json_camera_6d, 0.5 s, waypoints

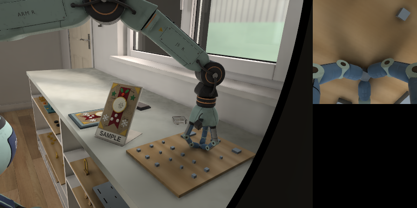R 148 145 747, -4 95 31, -60 -27 75, 13, tips 0 -12 131, 13 6 133, -15 8 132. Base. Camera 373, 4 -95 -31
{"arm": {"position": [0.148, 0.145, 0.747], "rotation": [-0.796, 0.153, -0.585, -0.603, -0.269, 0.751], "gripper": 0.013, "thumb": [0.000, -0.012, 0.131], "index": [0.013, 0.006, 0.133], "middle": [-0.015, 0.008, 0.132]}, "base": [0.000, 0.000, 0.000]}

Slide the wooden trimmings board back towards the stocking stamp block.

{"arm": {"position": [0.181, 0.135, 0.776], "rotation": [-0.796, 0.158, -0.584, -0.604, -0.268, 0.750], "gripper": 0.000, "thumb": [0.000, -0.009, 0.130], "index": [0.003, 0.002, 0.127], "middle": [-0.006, 0.005, 0.127]}, "base": [0.000, 0.000, 0.000]}
